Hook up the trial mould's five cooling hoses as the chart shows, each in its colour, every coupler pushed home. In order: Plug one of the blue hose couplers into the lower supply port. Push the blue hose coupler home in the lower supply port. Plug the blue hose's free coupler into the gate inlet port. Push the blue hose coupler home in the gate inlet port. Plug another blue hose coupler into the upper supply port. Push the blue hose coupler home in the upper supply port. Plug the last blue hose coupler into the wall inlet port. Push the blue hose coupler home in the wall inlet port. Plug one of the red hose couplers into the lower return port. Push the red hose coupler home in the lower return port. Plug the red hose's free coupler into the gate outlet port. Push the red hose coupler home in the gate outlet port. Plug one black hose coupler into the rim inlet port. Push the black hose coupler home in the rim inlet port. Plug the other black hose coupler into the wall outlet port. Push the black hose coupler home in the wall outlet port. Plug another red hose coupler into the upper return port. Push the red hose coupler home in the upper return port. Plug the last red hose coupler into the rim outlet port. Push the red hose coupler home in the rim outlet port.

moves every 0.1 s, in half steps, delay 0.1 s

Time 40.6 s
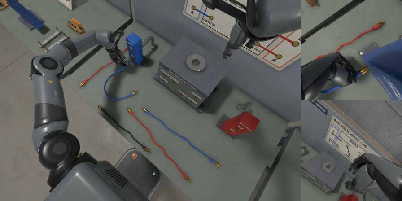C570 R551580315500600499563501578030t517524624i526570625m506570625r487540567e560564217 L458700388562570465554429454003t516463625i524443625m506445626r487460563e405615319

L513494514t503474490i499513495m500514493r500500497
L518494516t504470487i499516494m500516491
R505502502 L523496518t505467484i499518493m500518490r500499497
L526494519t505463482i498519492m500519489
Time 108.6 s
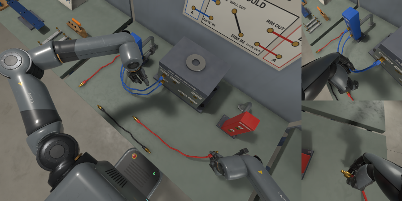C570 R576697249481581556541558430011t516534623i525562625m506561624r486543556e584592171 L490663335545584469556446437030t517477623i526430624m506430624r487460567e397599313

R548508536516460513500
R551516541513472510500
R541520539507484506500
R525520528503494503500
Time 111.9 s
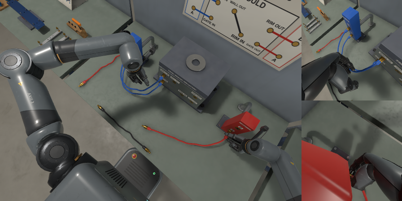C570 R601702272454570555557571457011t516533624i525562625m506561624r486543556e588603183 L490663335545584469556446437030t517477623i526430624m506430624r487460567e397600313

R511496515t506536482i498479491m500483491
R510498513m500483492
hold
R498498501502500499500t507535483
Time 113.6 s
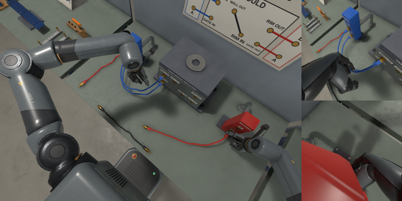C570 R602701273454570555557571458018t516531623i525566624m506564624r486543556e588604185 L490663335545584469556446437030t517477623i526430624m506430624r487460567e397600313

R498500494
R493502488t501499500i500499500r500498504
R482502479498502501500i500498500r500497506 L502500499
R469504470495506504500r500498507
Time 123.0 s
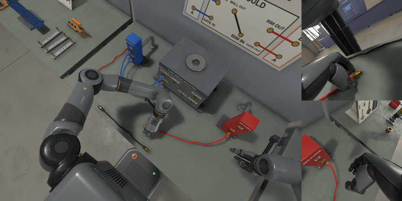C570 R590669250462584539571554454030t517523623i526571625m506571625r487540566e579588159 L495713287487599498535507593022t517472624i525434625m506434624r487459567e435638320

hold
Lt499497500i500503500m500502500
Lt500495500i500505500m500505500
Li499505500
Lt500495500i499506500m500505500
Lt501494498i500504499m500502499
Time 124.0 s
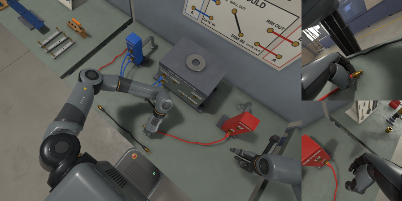C570 R590669250462584539571554454030t517523623i526571625m506571625r487540566e579588159 L495713286487599498535507593012t516467623i525439625m506439624r487459565e435638320

Lr500500497
L499498498
L499488498r500500497
L501474502
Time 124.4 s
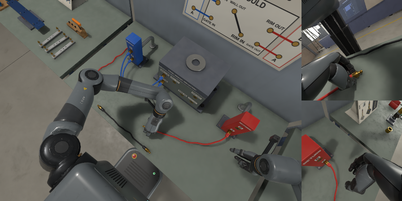C570 R590669250462584539571554454030t517523623i526571625m506571625r487540566e579588159 L495713286487599498535507593012t516466623i525439625m506439624r487459561e434637320

L508456503504508498500
L517444504507516497500t506465483r500499497
L527450506512530493500
L531468506516544491500
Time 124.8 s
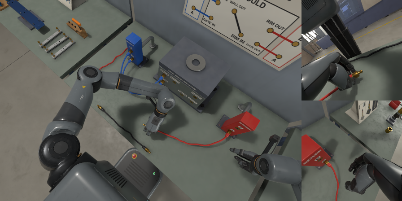C570 R590669250462584539571554454030t517523623i526571625m506571624r487540566e579588159 L496704287488599501541504591012t516466623i525439625m506439624r487459559e436633321

L533480505519550489500
L532486508518552486500r500499499
L530490509517552484500
L530494509514550483500
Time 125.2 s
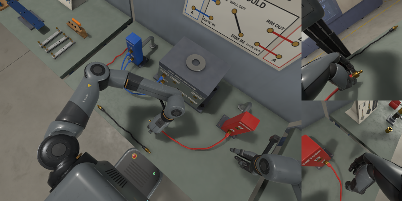C570 R590669250462584539571554454030t517523623i526571625m506571625r487540566e579588159 L504699289500599516570488570011t516466623i525438625m506439624r487458557e446628321

L532494508514550481500
L533496510511550480500
L531498511508550479500
L532498512506550478500
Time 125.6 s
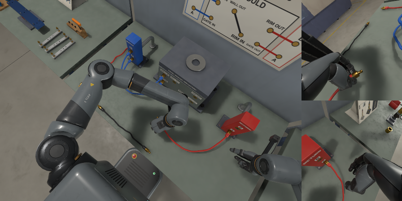C570 R590669250462584539571554454030t517523623i526571625m506571624r487540566e579588159 L512698291522595522588471537011t516466623i525438625m506439624r486457556e451623320

L532498512505550476500
L532498512503552477500
L530500513500552476500
L532500514497550477500
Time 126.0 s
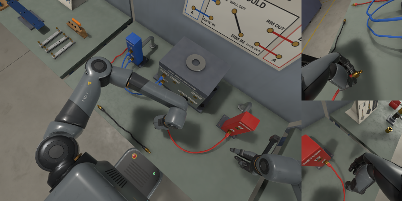C570 R590669250462584539571554454030t517523623i526571625m506571624r487540566e579588159 L520697293544589513589455501011t516466623i525438625m506439624r486457556e449620321

L532500514495550478500
L533502516492550477500
L534504518490550478500
L536506522489548479500
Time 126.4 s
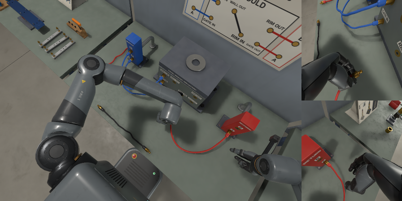C570 R590669250462584539571554454030t517523623i526571625m506571624r487540566e579588159 L528697296560580490575440470011t516466623i525438625m506439624r486457556e442619323

L542512526490540482500
L544518527493528488500t507465483
L536520522495514493500
L520518515
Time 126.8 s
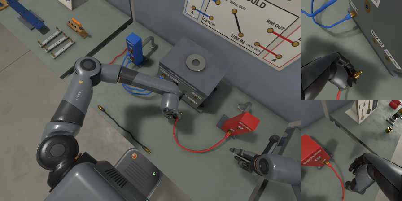C570 R590669250462584539571554454030t517523623i526570625m506571625r487540566e579588159 L536699301562571467555430455011t516466623i525438625m506439624r486457556e439623323

L508510508500500500500
hold
hold
hold
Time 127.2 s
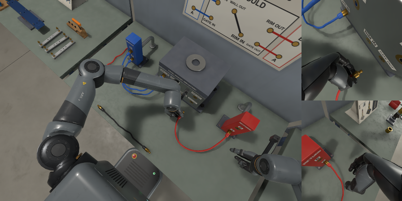C570 R590669250462584539571554454030t517523623i526571625m506571625r487540566e579588159 L539702303562570465554429454011t517466623i525438625m506439624r486457556e441625322

hold
L500500500
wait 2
L512492517
L525486533498502501500
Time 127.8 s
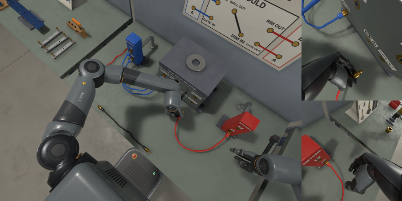C570 R590669250462584539571554454030t517523623i526571625m506571625r487540566e579588159 L539702303562570465554429454011t517466623i525438625m506439624r486457556e441625322

L532490538
L532496538
L526498530
L518498521
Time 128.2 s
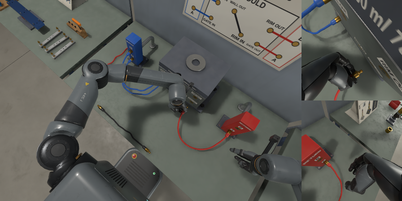C570 R590669250462584539571554454030t517523623i526571625m506571624r487540566e579588159 L545700310562570464554429455011t517466623i525438625m506439624r486457556e445625321

L508500509
L502500504
hold
hold
hold
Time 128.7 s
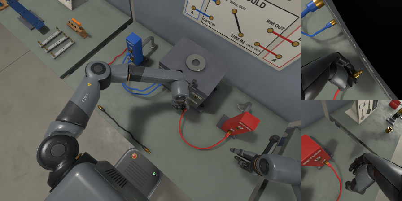C570 R590669250462584539571554454030t517523623i526571625m506571624r487540566e579588159 L548700313562570464554429454011t517466623i525438625m506439624r486457556e447626321

L503500503
L505500507
L508498508
L508498509
L508500508
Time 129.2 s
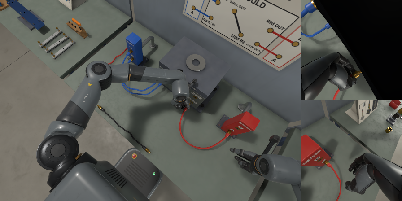C570 R590669250462584539571554454030t517523623i526571625m506571624r487540566e579588159 L549700314562570464554429454011t517466623i525438625m506439624r486457556e448626321

L506500508
L506498508
L506498508
L508500508
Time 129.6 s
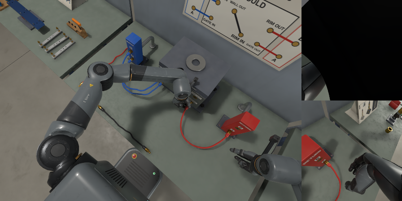C570 R590669250462584539571554454030t517523623i526571625m506571625r487540566e579588159 L550700316562570464554429454011t517466623i525438625m506439624r486457556e449626320

L508500509
L507498510
L510498513
L511498515
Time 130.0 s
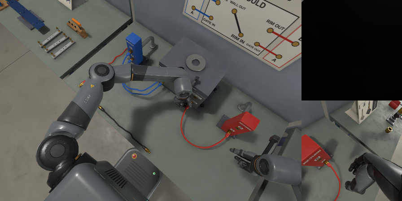C570 R589669250462584539571554454030t517523623i526571625m506571625r487540566e579588159 L551700317561570464554429454011t516466623i525438625m506439624r486457556e451627320

L510500513
L509498511
L500500500
hold
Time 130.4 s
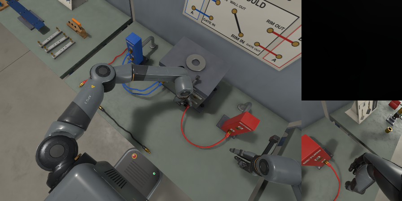C570 R589669249462584539571554454030t517523623i526571625m506571624r487540566e579588159 L552700319561570464554429455011t516466623i525438625m506438624r486457556e452627319

Lt507466483i498521491m500517492
hold
hold
hold
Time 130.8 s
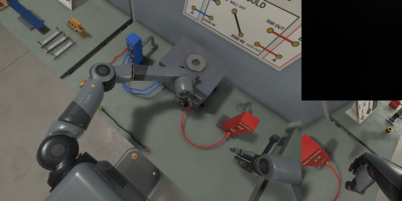C570 R590669250462584539571554454030t517523623i526571625m506571624r487540566e579588159 L552700318562570464554429454011t517466623i525438625m506439624r486457556e451627320

hold
L501498502t503482493i499511496m500509496
Lt500499500i500500501m500501500
Lt500501500i500499500m500499500
Lt500501500i500498500m500498500
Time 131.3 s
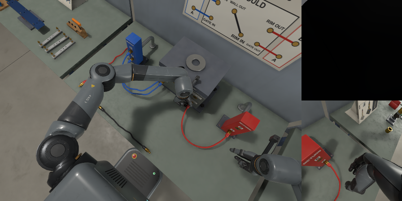C570 R590669250462584539571554454030t517523623i526571625m506571625r487540566e579588159 L552700318562570464554429454014t517468623i525437626m506438625r486457556e451627320

L501500502t500501499i500498499m500498499
Lt500502500m500498500
Li500498500m500498500
Lt500502500i500499500m500499500r500500501
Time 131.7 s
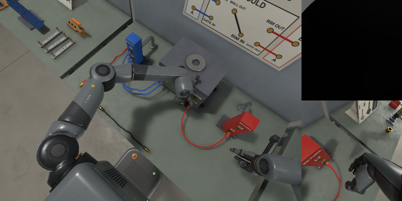C570 R590669250462584539571554454030t517523623i526571625m506571625r487540566e579588159 L552700319562570464554429454018t517470623i525435625m506435624r486457556e451627320

L496500495m500501500r500501505
L491500489t500501500i500501500m500501500r500503506
L483502477r500502507
L475504463r500501505
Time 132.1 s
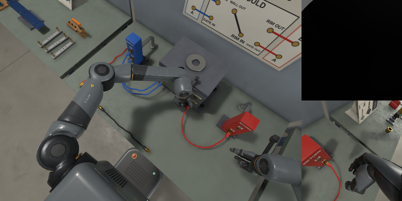C570 R590669250462584539571554454030t517523623i526571625m506571624r487540566e579588159 L551700317562570464554429454020t516471623i525434625m506436624r487460561e450627320

L476504465r500500504
L488502481
hold
Lr500500501
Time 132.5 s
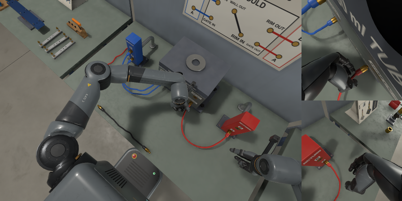C570 R590669250462584539571554454030t517523623i526571625m506571624r487540566e579588159 L547701311562570464554429454020t516472623i525435625m506436624r487460566e447626321

hold
Lt500496501i499506500m500504501
hold
Lt500496500i499506500m500505500
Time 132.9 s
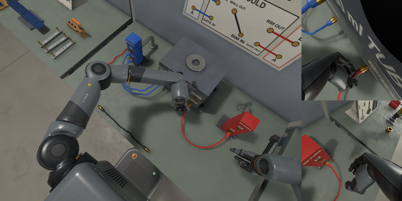C570 R590669250462584539571554454030t517523623i526571625m506571625r487540566e579588159 L547701311562570464554429454016t516470624i525438625m506437625r487460567e447626321

Lt500494500i499506500m500506500
Lt500494500i499506500m500506500
Li500502500m500506500
Lt501493499i500501499m500506499
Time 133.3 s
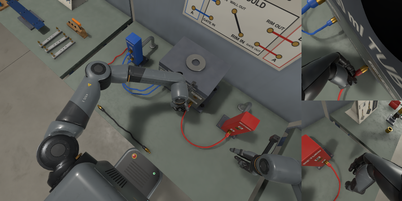C570 R590669250462584539571554454030t517523623i526571625m506571625r487540566e579588159 L547701311562570464554429454007t516466624i524443626m506443625r487460567e447626321

Lm500507499
Lt501497499m500508499
Lt501490497i499506498m500505497
Lt502480493i499511496m500509494r500500497
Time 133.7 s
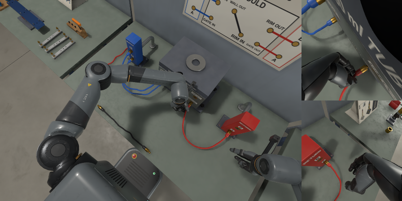C570 R590669250462584539571554454030t517523623i526571625m506571624r487540566e579588159 L547701311562570464554429454006t516467625i525442625m506447627r487460567e447626321

Lt503476492i499512496m500510494
L502498504r500500497
L507496512r500500497
L510496518t504475490i499513495m500512493r500500497
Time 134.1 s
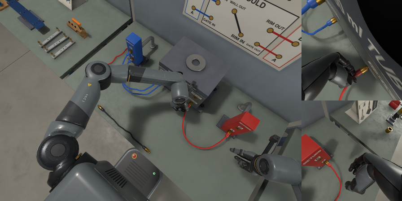C570 R590669250462584539571554454030t517523623i526571625m506571625r487540566e579588159 L547701312561570464554429455003t515464624i524443625m506446626r487460563e447626321

L514496522t505471488i499515494m500514492r500500497
L518498527t505468485i499517493m500516491r500500497
L519498529t506465483i498519492m500517490
L516498528t507462480i498521491m500519488r500499497
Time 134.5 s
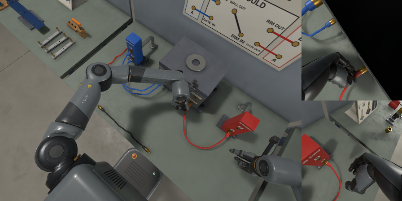C570 R589669249462584539571554454030t517523623i526571625m506571625r487540566e579588159 L548701313561570463554429455002t515463624i524443625m506446625r487460560e448627320

L515496524t507460479i498522490
L515496524m500519488
Lr500499499
L516496526503498497500m500520488
Lr500499499
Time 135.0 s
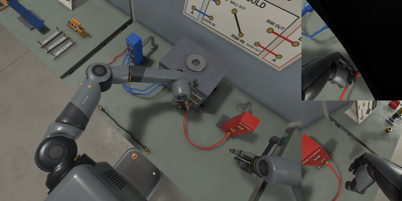C570 R589669249462584539571554454030t517523623i526571625m506571624r487540566e579588159 L548701314561570463554429455002t515463624i524443625m506447625r487459557e449627320

Lr500499499
L512496517
L503498503
L498498496
L495498493
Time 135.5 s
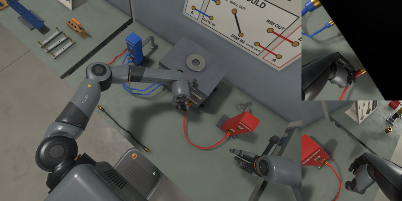C570 R589669249462584539571554454030t517523623i526571625m506571625r487540566e579588159 L548700313561570464554429454002t515463624i524443625m506447625r486457556e448627321

L495498493
hold
hold
hold
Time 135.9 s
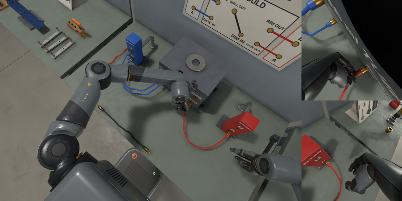C570 R590669250462584539571554454030t517523623i526571625m506571625r487540566e580588159 L548700313562570464554429454002t515463624i524443625m506447625r486457556e447626321

R487502499 L499500498m500519488
R474506500 L500500500t505472487i499514494m500511492r500501502
R453512503 L500500500t502495496i500498498m500495497r500501505
R430518504499502498500 L498498501t502512499i501488500m500485499r500502509
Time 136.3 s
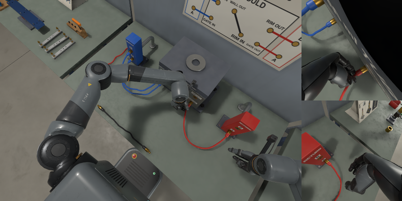C570 R587670250462584539571554454030t517523623i526571625m506571625r487540566e580588159 L548700313562570464554429454002t515463624i524443625m506447625r486458556e447626321

R407526506496516495500 L493492503t501515500i501487500m500484500r500501508
R395528509494530492500 L483484505t501516501i501488500m500486501
R397526508491542489500e510478594 L471468504t500508501i500495500m500495501r500500503
R407522507486548489500e504476616 L462452499t500502500i500499500
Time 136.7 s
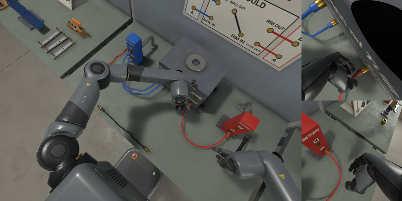C570 R569675251469586541567550445030t517523623i526571625m506571625r487540566e581587167 L546699313562570464554429454029t517475623i526430625m506430625r487459566e445625321

R415522506484552489500e498484625 L452434490t500499500i500501500m500501500
R418522507485552491500e487494630 L442426486
R415522506483552492500 L427432503i500501500
R414522507482552495500 L412446523
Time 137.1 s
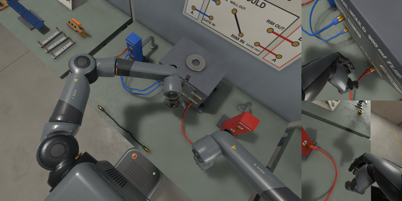C570 R551681253492592538545537419030t517523623i526570625m506571624r487540566e581583193 L536686312562570465554429454032t517477623i526429625m506429625r487459567e434618323

R416522508481552495500 L402460540
R417522510481552497500 L401466547
R417522510482552499500 L403472548
R421522508483550501500 L411472545
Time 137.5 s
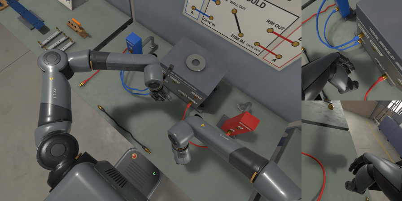C570 R533686254509597524510523403030t517523623i526570625m506571624r487540566e574588218 L516676319562570465553429454031t517477624i526430625m506429625r487459567e413610321

R423522507482550503500 L425476539
R423524509483552505500 L439480531
R424526511483552507500 L459488522
R424528511485552511500 L476494515498500501500
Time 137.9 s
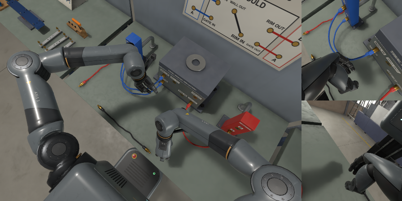C570 R515690256514599505473509404030t517523623i526570625m506571624r487540566e568598231 L499670328562570465553429454031t517477624i526430625m506429625r487459567e397605315

R423536509486550513500 L490498507
R423546509488548512500e486558519
R433554507492534508500 Le500496500
R448554505498518505500
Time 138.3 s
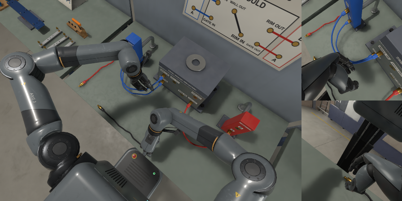C570 R497698257506599489439495421030t517523623i526570625m506571624r487540566e564610237 L495670330562570464554429454031t517477624i526430625m506429625r487459567e395604313

R465544504
R481530502501502502500
R494514501
hold
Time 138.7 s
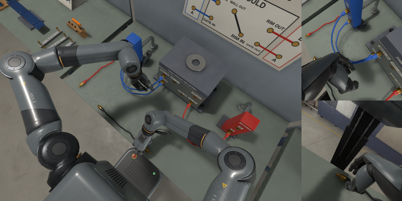C570 R489708258504599487433493426030t517523623i526570625m506571624r487540566e560618241 L495669330562570464554429454031t517477624i526430625m506429625r487459567e395603313

hold
hold
Rt500502500i500497500m500497500
R502504499500498500500t500503500m500498500
